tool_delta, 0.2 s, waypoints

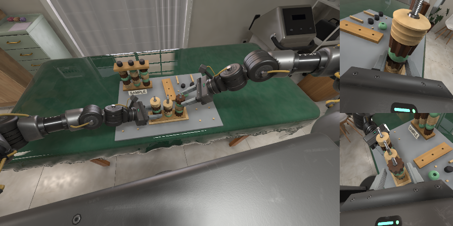R 68 440 363, -76 65 9, 11 0 99, 56. L -62 534 349, 83 41 37, 40 0 -92, 45. Camera 603, 0 84 54, 100 0 0

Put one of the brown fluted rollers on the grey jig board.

R505501514500500500500 L497500502500499500490
